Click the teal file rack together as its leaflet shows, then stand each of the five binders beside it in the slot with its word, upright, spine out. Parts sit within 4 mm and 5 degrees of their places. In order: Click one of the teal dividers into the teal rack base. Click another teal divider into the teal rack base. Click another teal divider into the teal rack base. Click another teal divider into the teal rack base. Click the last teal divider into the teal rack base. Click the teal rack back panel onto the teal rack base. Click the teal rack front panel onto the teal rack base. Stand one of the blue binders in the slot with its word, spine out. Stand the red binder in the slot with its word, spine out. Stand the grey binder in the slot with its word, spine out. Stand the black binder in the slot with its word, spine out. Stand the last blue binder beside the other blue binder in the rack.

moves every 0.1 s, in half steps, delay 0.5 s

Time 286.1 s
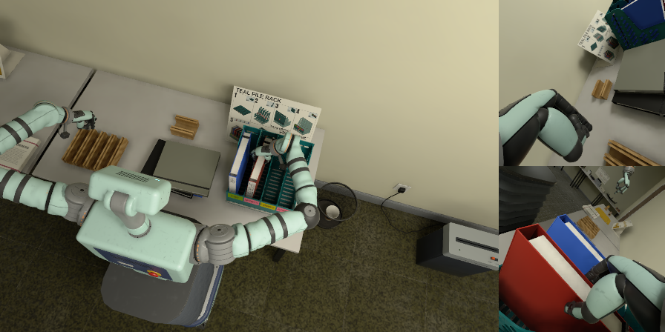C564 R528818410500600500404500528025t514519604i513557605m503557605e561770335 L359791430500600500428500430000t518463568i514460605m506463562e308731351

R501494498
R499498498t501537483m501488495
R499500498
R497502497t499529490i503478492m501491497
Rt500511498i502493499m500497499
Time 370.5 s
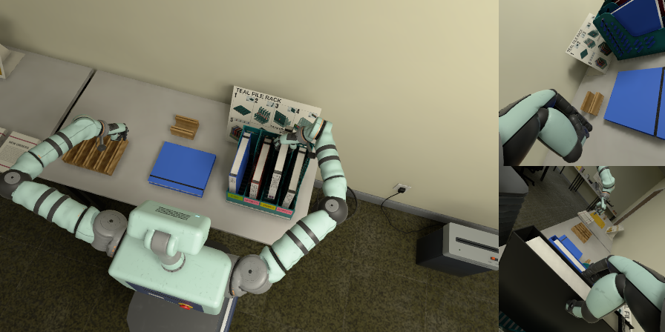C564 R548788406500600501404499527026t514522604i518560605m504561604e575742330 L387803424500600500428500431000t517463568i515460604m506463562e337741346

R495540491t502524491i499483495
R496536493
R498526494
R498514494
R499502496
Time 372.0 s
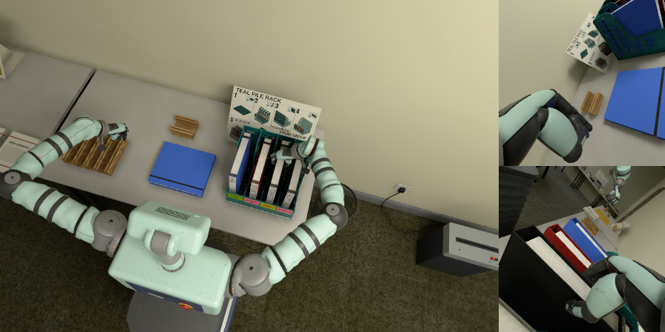C564 R547812404500600501404499527026t514522604i518560605m504561604e578752329 L387803424500600500428500431000t517463568i515460604m506463562e337741346

R499496496
R501498496
R501498496501500502500
R501500496
R501502496
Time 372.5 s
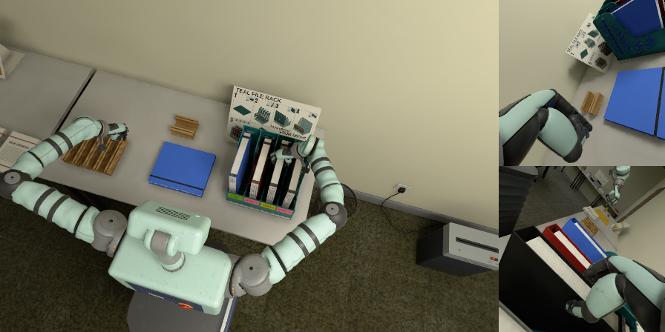C564 R547811404500600501404499527026t514522604i518560605m504561604e578752329 L387803424500600500428500431000t517463568i515460604m506463562e337741346

R501502496
R499502496
R499502496
R499502496
R499504498
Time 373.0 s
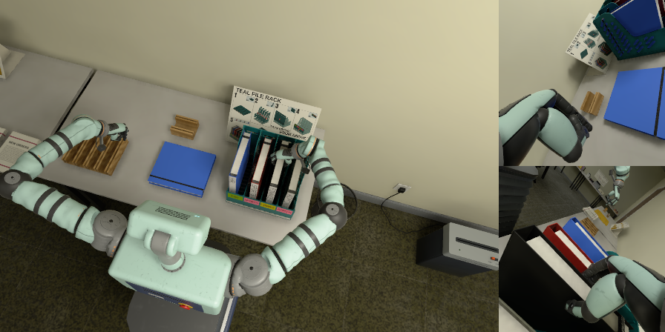C564 R547813404499600501404499527026t514522604i518560605m504561604e578753329 L387803424500600500428500431000t517463568i515460604m506463562e337741346

R499504498
R499502496
R499500496
R501498498
hold
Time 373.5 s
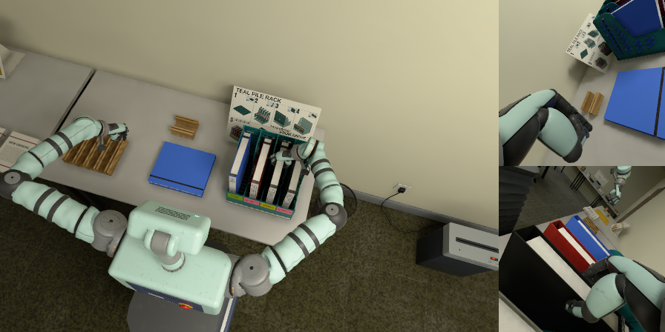C564 R548815404499600501404499528026t514522604i518560605m504561605e578755329 L387803424500600500428500431000t517463568i515460604m506463562e337741346

hold
R499500496t502518495i500487497m500493498
Rt501506499i500495499m500497499
Rt500499500i500501500m500501500
Ri500502500m500502500
Rt501499499i500502500m500502500
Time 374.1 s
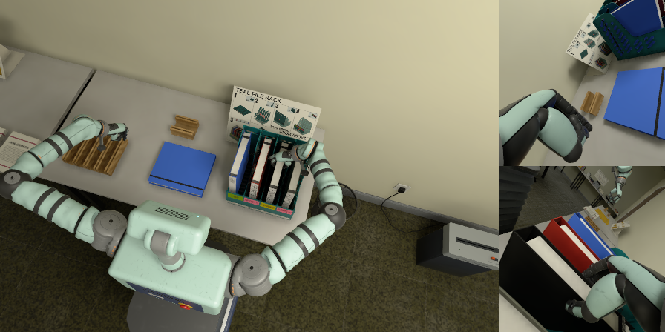C564 R548817404499600501404498528026t513522604i518560605m504561604e578756329 L387803424500600500428500431000t517463568i515460604m506463562e337741346

Rt501499500i500502500m500502500
Rt501494500i500505500m500505500
Rt500491500i500506500m500506500
Rt500493500i500504500m500503500
Ri500501500
R501496498
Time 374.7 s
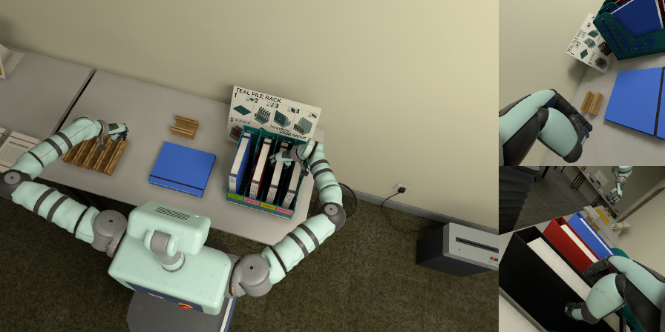C564 R547817404499600501404499527032t513519604i518563605m504563605e578756329 L387803424500600500428500431000t517463568i515460604m506463562e337741346

R501488498t500500501m500500501
R501478498
R501462498
R501446498e496470501
R499436496
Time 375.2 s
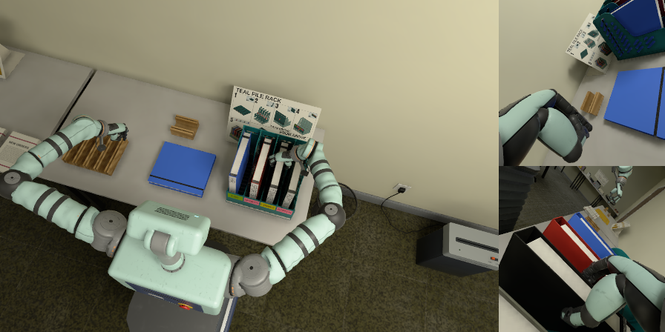C564 R547817404499600501404499527044t513511604i518568605m503568605e578756330 L387803424500600500428500431000t517463568i515460604m506463562e337741346

R499432496
R501444496
R501460496
R501480496
R501492498
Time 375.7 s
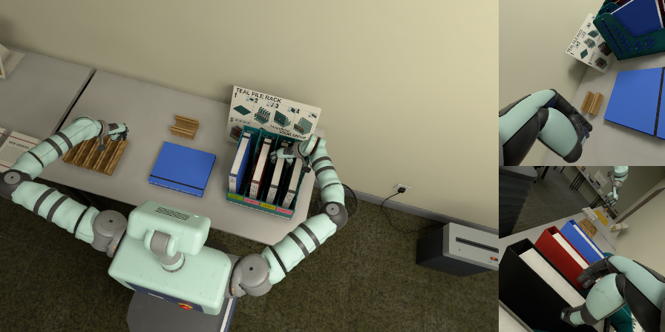C564 R548806404499600501404498528044t513511605i518567605m503568606e578749328 L387803424500600500428500431000t517463568i515460604m506463562e337741346

hold
hold
hold
hold
hold
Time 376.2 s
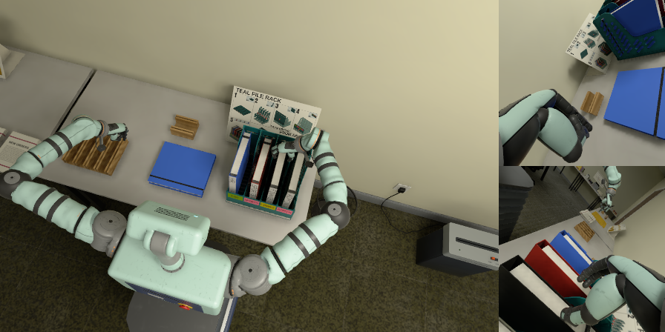C564 R548797404499600501404499528044t513511605i518567605m503568606e578745327 L387803424500600500428500431000t517463568i515460604m506463562e337741346

hold
R501500498
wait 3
L513506501501498498500
L527518507
L546532516501496498500
L563546526503492497500
L577554530505492495500e531532566
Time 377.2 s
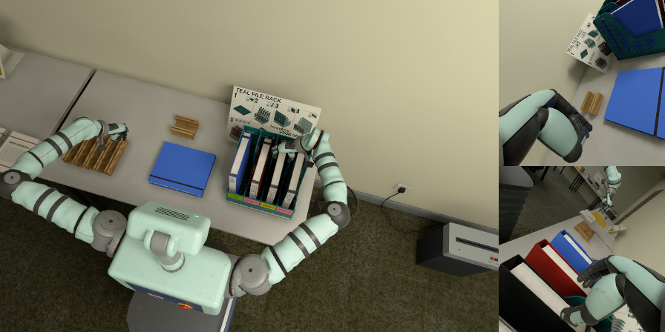C564 R548797404499600501404499527044t513511605i518567605m503568606e578745328 L387803424500600500428500431000t517463568i515460604m506463562e337741346

L585556530507492494500
L585556528507492494500
L582556524507492494500
R499496496 L584554524507492494500
L588554525506490492500
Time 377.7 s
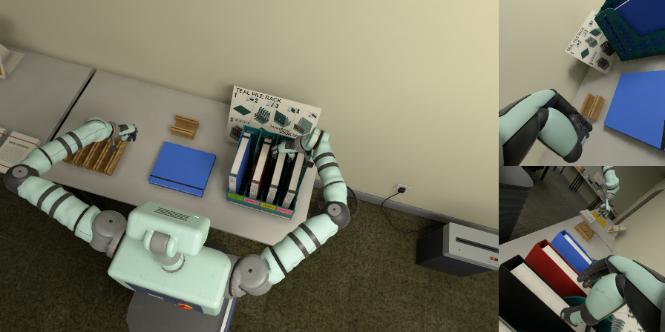C564 R548797404499600501404499528044t513511605i518567605m503568606e578745328 L399812429503600501431503428000t517463568i515460604m506463562e341747358

L587556529506490492500
L584558532507492494500
L584556532509492493500
L584554530509490493500
L581558529507490494500
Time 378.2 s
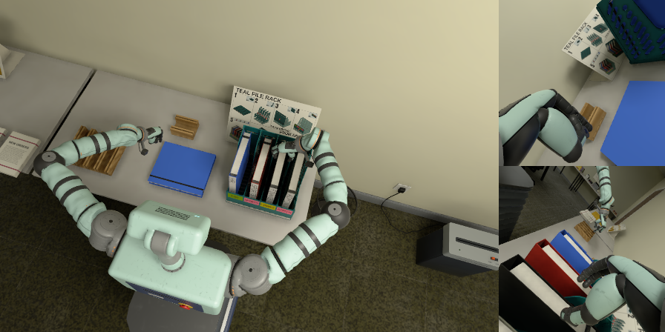C564 R548797404499600501404499527044t513511605i518567605m503568606e578745327 L422829437508599506437510423000t517463568i515460604m506463562e354760374

L579560529507490494500
L579556529507492494500
L574552527507492496500
L555538520505494496500
L534522511503496497500
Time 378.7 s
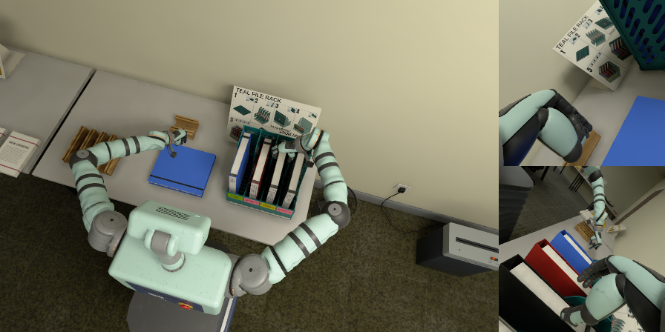C564 R548797404499600501404499527044t513511605i518567605m503568606e578745327 L446845446514598511444517419000t517463568i515460604m506463562e373781384

L514508504504496499500
L502500499
hold
hold
hold
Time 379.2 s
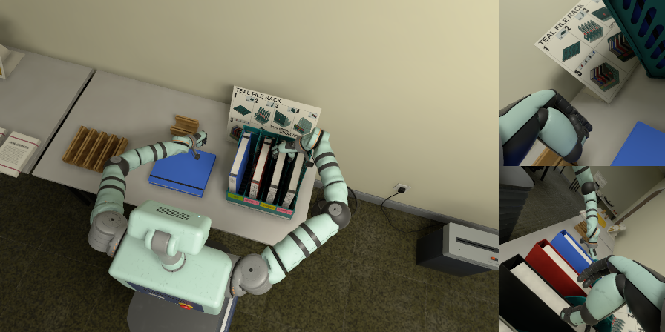C564 R548797404499600501404498527044t513511605i518567605m503568606e578745327 L465859453518597515450522416000t517463568i515460604m506463562e393794385

hold
L498496499
L496496499
hold
hold
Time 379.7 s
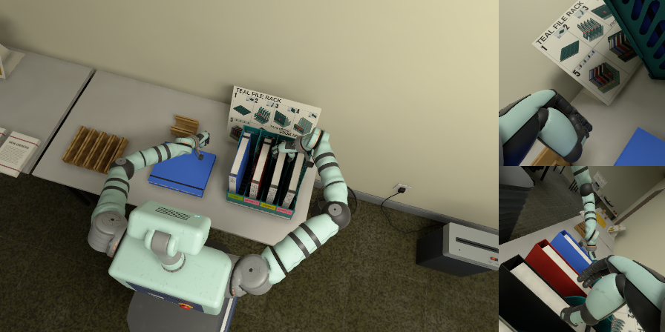C564 R548797404499600501404498527044t513511605i518567605m503568606e578745327 L466860454517597517451523416000t517463568i515460604m506463562e393795384

L499496498
hold
L499508496
L497528490
L497548488
L495564491
L496558487
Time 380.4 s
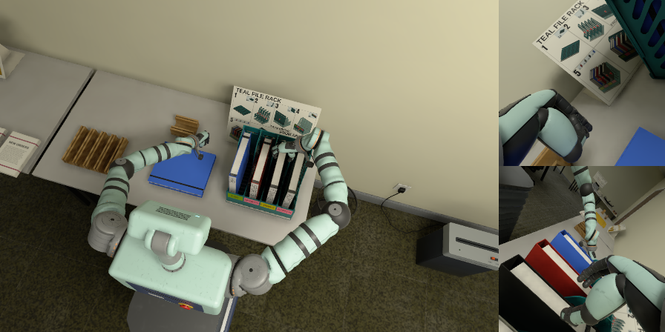C564 R548797404499600501404498527044t513511605i518567605m503568606e578745327 L466860454517597517451523416000t517463568i515460604m506463562e393795385

L495538481
L494516471500502500500
L495502460500506500500e473508491
L495500454500508500500e468506490
L494498450500510500500e466508489
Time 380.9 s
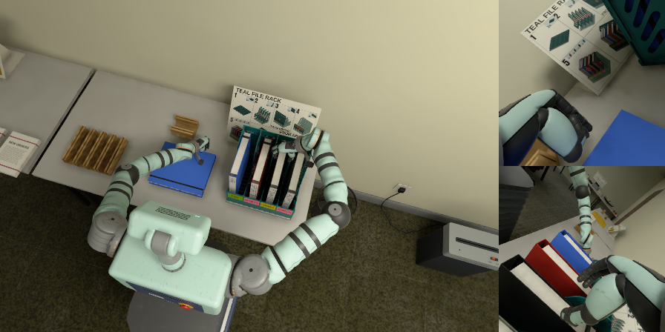C564 R548797404499600501404498527044t513511605i518567605m503568606e578745327 L466872453518597516451523416000t517463568i515460604m506463562e397801382

L494498443500512500500e463508486
L494500435499514498500e460508484
L492500429499514498500e458506483
L492498427500516500500t501500500
L488500429500516500500
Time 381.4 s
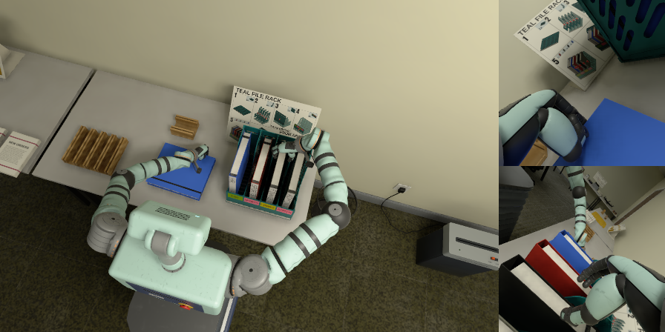C564 R548797404499600501404498527044t513511605i518567605m503568606e578745327 L464876442518597516446523419000t517463567i514460605m506463562e390806377

L482500428500516500500
L478502429498516501500
L474504432498516499500
L476504436499514498500
L478504444500514500500i500501500
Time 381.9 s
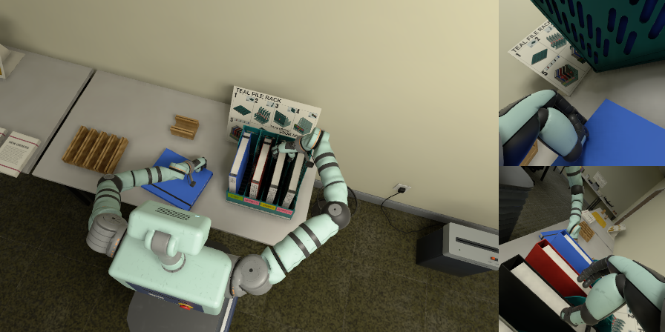C564 R548797404499600501404498527044t513511605i518567605m503568606e578745327 L463876424520597514436524427000t518463567i514460605m506463562e378808372

L481502455500512500500t499501501
L487502468
L493502481500504500500
hold
hold
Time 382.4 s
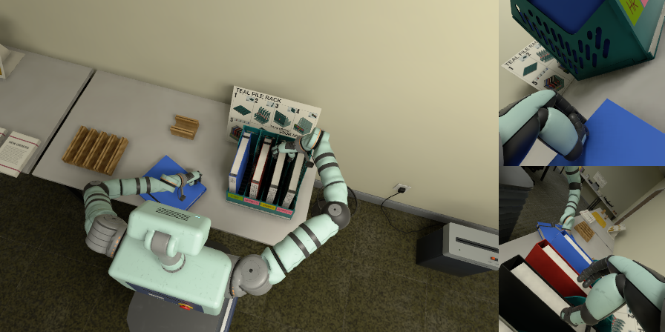C564 R548797403499600501404498527044t513511605i518567605m503568606e578745328 L457876406522597510426524437000t518462567i514459605m506463562e367808366

L497500497
hold
hold
Lt500502501i500502499e502510493
L499502498e500530471
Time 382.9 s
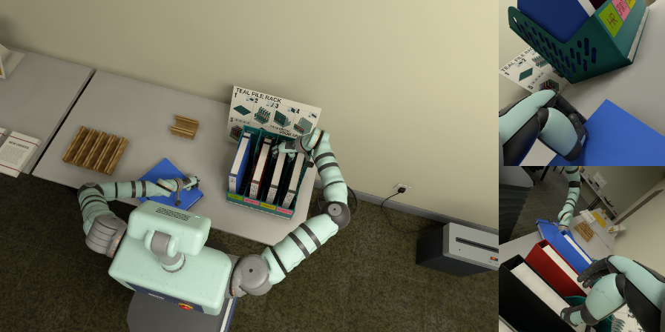C564 R548797404499600501404498527044t513511605i518567605m503568606e578745328 L455876402522597510424523439000t517462567i514459605m506463562e364807364

Li500502499e503548451
Li500502499e508556440
Le514560434
Lt500501501e523562429
Le536564423
Le550562419
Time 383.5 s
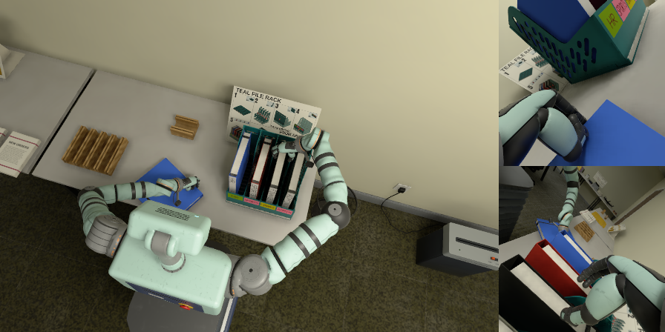C564 R548797404499600501404498527044t513511605i518567605m503568606e578745328 L455876402522597509424523440000t517463567i514460604m506463562e364813358

L496502495500500500500e554552426
L495500489500502500500e529528454
L490498480502504499500
L485496471502508499500
L481496462500510500500
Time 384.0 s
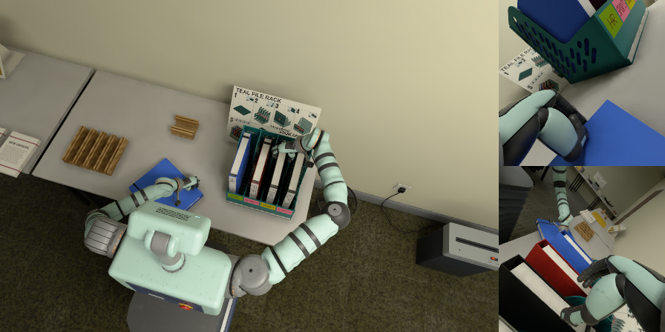C564 R548797404499600501404498528044t513511605i518567605m503568606e578745328 L455876402523597509424523440000t518463567i515460604m506463562e368825344

L477496455500512500500
L472496454500514500500
L473498456500512500500t500499500
L477494465500510500500t500499499
L485486477499508498500i500502499
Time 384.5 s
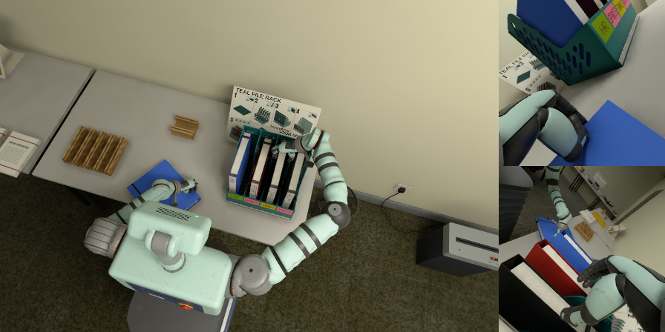C564 R548797404499600501404498527044t513511605i518567605m503568606e578745328 L452875396523597508421523444000t518464568i515460604m506463562e370831331

L495482489498506499500
L501482498498504501500
L504482501
L504478499i500502500
L499470498i500500501e499500498
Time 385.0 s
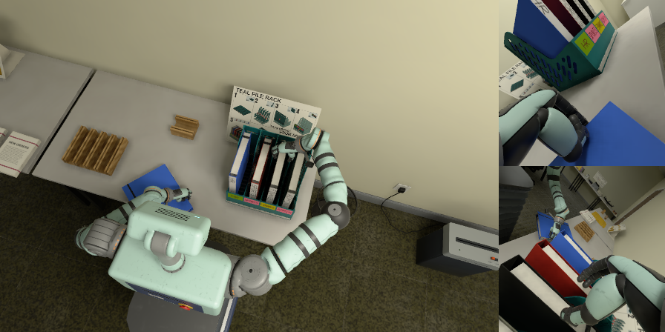C564 R548797404499600501404498527044t513511605i518567605m503568606e578745328 L446874386524597506415524452000t518463568i515461604m506463562e360826328

L494454502
L488440503i500498501
L475432507
L458430514
L437432520
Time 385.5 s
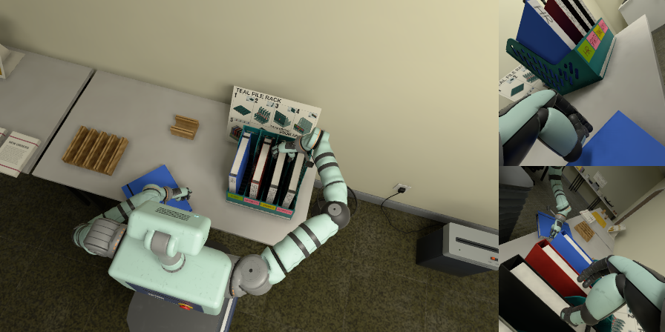C564 R548797404499600501404498527044t513511605i518567605m503568606e578745328 L447869386523597505415523453000t518463567i515462604m506463562e359825329

L424432524
L418432526500498500500e440422507
L419436529499496502500e449424504
L422442533498492507500e458424506
L424446534496490509500e466428504
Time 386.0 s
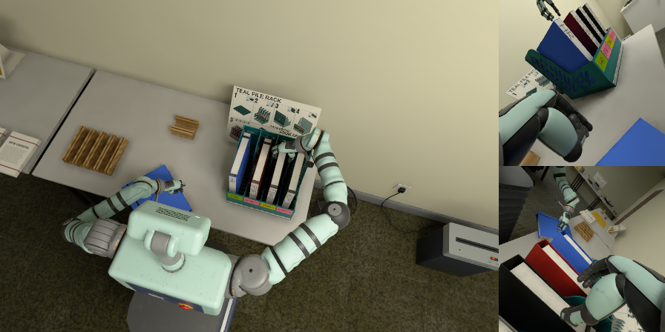C564 R548797404499600501404498527044t513511605i518567605m503568606e577745328 L437851389523597505415523453000t518463567i515460605m506463562e348814333

L423446537496490509500e472428504
L422444541496490509500
L423444543496490509500
L423444545496488509500
L423442543496488509500
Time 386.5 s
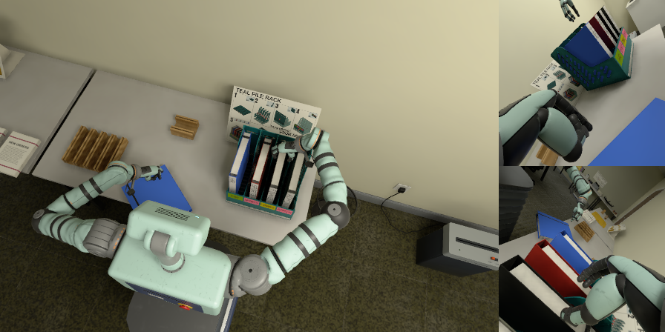C564 R548797404499600501404498527044t513511605i518567605m503568606e578745328 L415834398519598505416519449000t518463567i515460605m506463562e335793335

L422440541496490509500
L422444541497490511500
L422446541499488511500
L427448537498488509500
L437456533498492509500
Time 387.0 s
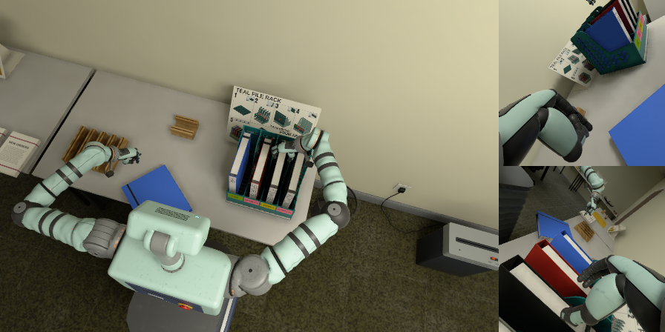C564 R548797404499600501404499527044t513511605i518567605m503568606e577745328 L393819411510599502421510440000t518463567i515460605m506463562e330774336

L455468523498494507500
L472480512499496504500
L487490504
hold
hold
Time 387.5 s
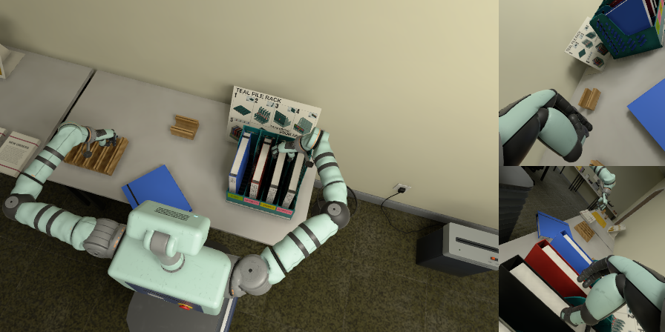C564 R548797404499600501404499527044t513511605i518567605m503568606e578745328 L372805422502600500426502432000t518463567i515460605m506463562e330764338

hold
hold
L503498495
hold
L503496495
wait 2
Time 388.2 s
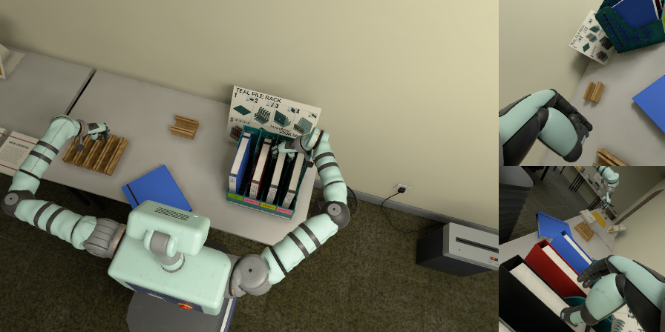C564 R548797404499600501404499527044t513511605i518567605m503568606e578745328 L368803424500600500427500431000t518463567i515460605m506463562e330762339

hold
B495499507
B483496522
B470492538
B459489551
B454488559
B454487559
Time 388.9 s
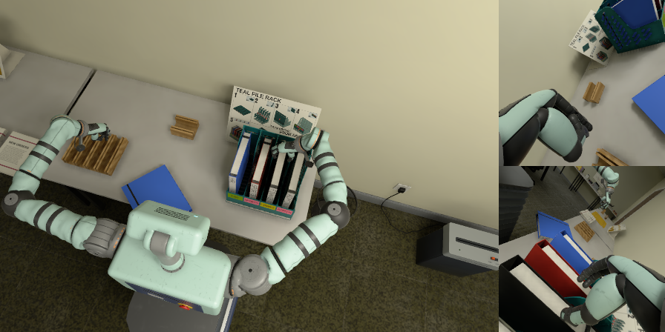C564 R547797404499600501404499527044t513511605i518567605m503568606e577745328 L368803423500600500428500431000t518463567i515460605m506463562e330762337

B459489551
B470492538
B484496521
hold
hold
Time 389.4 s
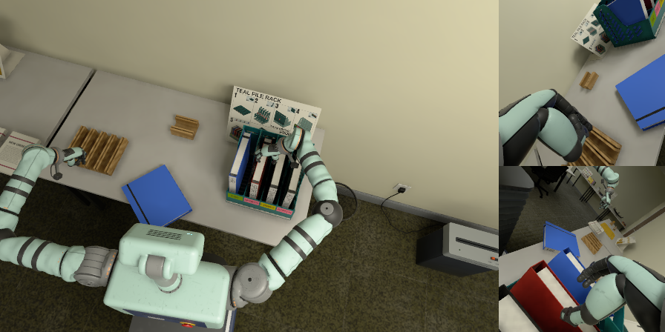C564 R526796396499600501401499510044t513511605i518567605m503568606e569745327 L346803384501600501441501419000t518463567i515460605m506463562e324762289

hold
hold
hold
hold
hold
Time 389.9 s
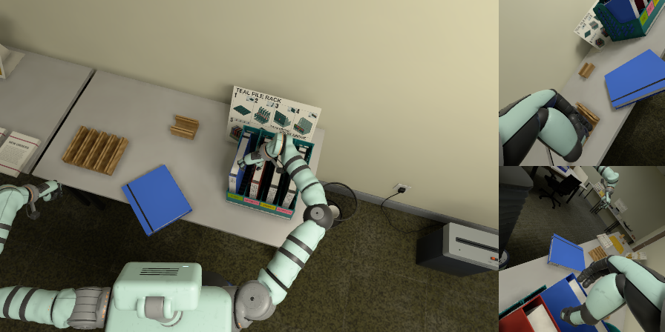C564 R516797392498600501400498500044t513511605i518567605m503568606e564746328 L338803363500600500449500414000t518463567i515460605m506463562e324762272

hold
hold
R498498498t500499500i500501501
R490496488504494498500t500494500i500506501m500506500
R476496480508486496500t500488500i500512500m500512500
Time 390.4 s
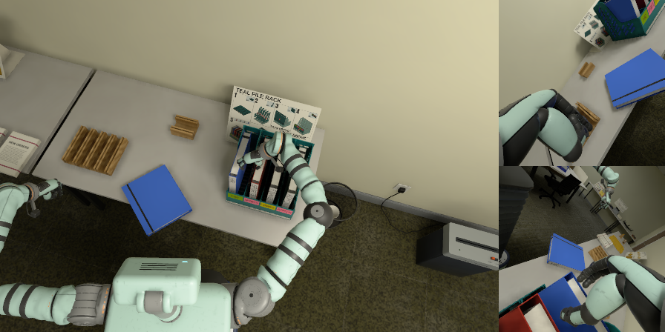C564 R516797392499600501400499501044t513511605i518567605m503568606e565745327 L338803363500600500449501414000t518463567i515460605m506463562e324762272

R452498472514476492500t500488500i500511500m500512500
R432500464520466490500i500507499
R422502456524462488500
R416504452524458488500
R414504450524456488500
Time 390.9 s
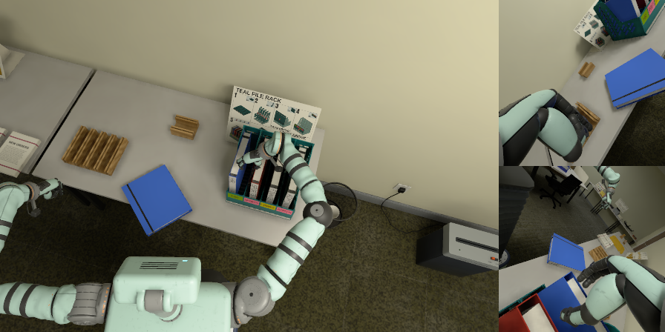C564 R514797391500600502400500497051t513508605i518571606m503571606e565745327 L338803364500600500449500414000t518463567i515460605m506463562e324762272

R416502450524458488500
R418500448524458488500
R418500446526456488500
R416500450526458488500
R416500454524458488500
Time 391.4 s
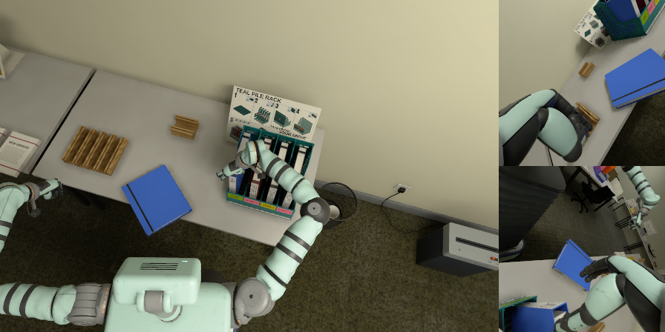C564 R493799382506597524408515465071t513497605i518580605m503581606e559741330 L338803363500600500449500414000t518463567i515460605m506463562e324762272

R418502456524458486500
R418504456524458486500
R420504456524456488500e412476512
R424504456526456488500
R432508456524460490500
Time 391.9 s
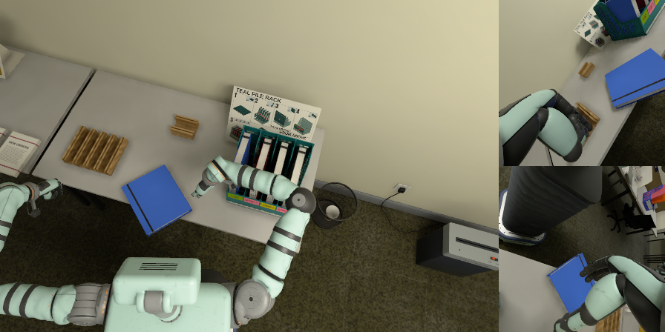C564 R469799369503587549432538438071t513497605i518581605m503581606e544735336 L338803363500600500449500414000t518463567i515460605m506463562e324762272

R438516458520464490500
R452542468516472492500
R468570480512482496500
R480590486506490498500
R490604490502494500500
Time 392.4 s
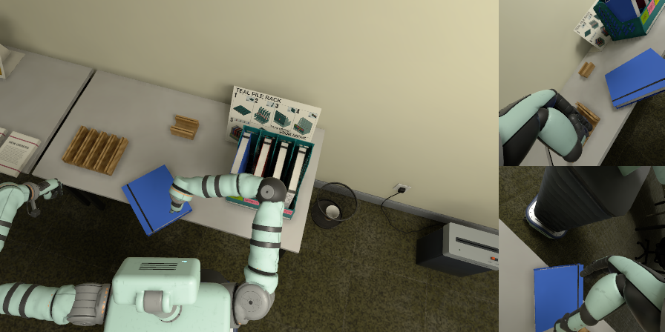C564 R446801358490574567467561428071t513497605i518581605m503581606e521728339 L338803363500600500449500414000t518463567i515460605m506463562e324762272

R494606492502496500500
R496604490502496500500
R500602490504496500500e468570504
R504600492506492498500e470568500
R502592494510484496500e470564496
